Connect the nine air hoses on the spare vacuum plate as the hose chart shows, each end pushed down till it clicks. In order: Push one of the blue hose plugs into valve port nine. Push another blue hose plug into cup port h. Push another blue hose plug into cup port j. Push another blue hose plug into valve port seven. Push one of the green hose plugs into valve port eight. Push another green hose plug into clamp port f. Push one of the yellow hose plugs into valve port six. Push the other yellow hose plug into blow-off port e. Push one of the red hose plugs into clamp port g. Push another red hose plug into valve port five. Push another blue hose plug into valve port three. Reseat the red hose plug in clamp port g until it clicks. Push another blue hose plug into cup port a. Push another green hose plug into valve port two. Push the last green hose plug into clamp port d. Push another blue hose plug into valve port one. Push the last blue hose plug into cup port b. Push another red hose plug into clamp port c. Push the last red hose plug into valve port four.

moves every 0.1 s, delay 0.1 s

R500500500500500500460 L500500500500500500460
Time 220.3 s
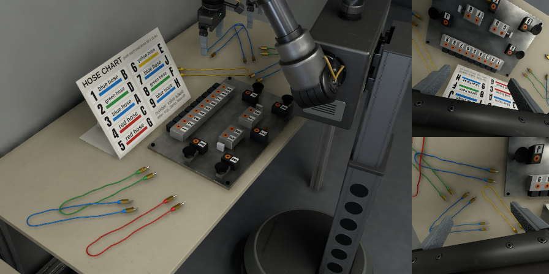C542 R552751700500600500459500409110e602669730 L508725612500600500460500409110e528626554

R499501501500497499460 L499501495500498499460
R498503502499493498460e497493496 L498503489499494497460
R496505503499486497460e493487492 L496506477498487493460e479508481
R493508506499478495463e486485489 L494509464497481490460e468513469
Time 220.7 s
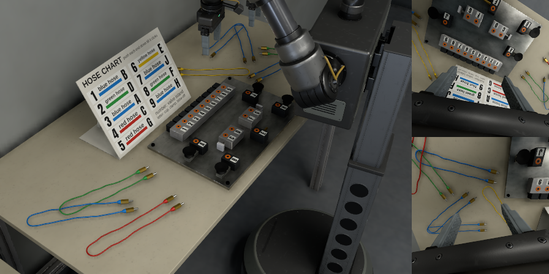C542 R551752701502600499465500406071e602668730 L508726610503600499464500407079e527626553

R491510508499471493500e479491489 L492512454497476487469e458520454
R490512509499468492500e475497489 L492513450498472484500e452530443
R490513510500467492500 L491514449499470483500e453537433
R491513511501466492500 L491513450500471484500e461542427
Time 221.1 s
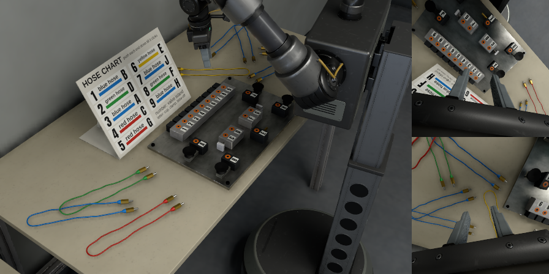C542 R548756704511599500504500400040e595664726 L505730592522598500498501400040e511633536

R492513512503466492500 L492513450502471484500e469548421
R493512511504466493500 L492512450504471484500e480549418
R493511510504466493500 L491512451506470484500e491552417
R493512510505466493500 L490512451507470485500e503554417
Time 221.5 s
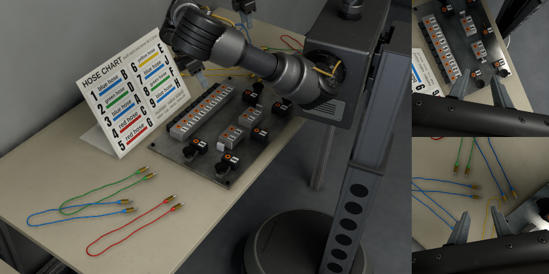C542 R545761709520597511548500412040e583665720 L501735572539590517538501407040e498651505

R493512511506466494500 L489512453508471486500e514555419
R494513510506466495500 L488512453510471487500e525557422
R495512509507466496500e487506493 L487512453511471489500e535557426
R496512508508466496500 L487511453512470490500
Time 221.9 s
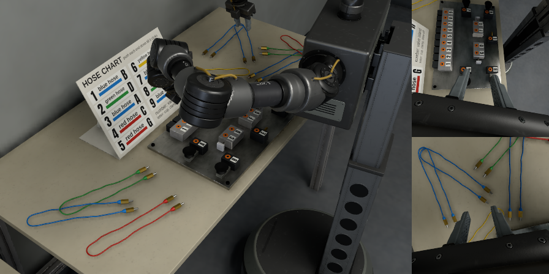C542 R542766713519594527582500443040e575665714 L497740554543578545572500430040e503673473

R496512508508466497500 L485511453513470491500
R496512507508466498500 L484511453514471492500
R497512506508466499500 L484511454514472494500
R498512504508466500500 L485510457514473496500
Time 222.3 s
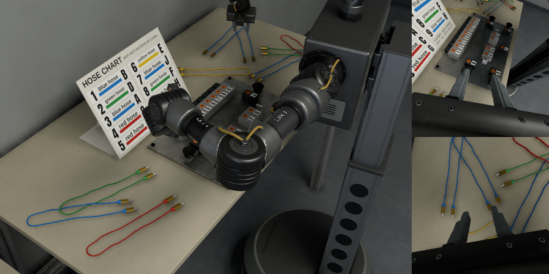C542 R540771716506590543599500487040e571668713 L491745535528563573593500464040e522695448

R499512502508467501500 L488508465511478497500
R501512501508467502500e506515511 L491505475508484499500
R501512500508466503500e512521518 L494503486504491500500
R501513498508466504500e519526524 L497501495502496500500e508510498
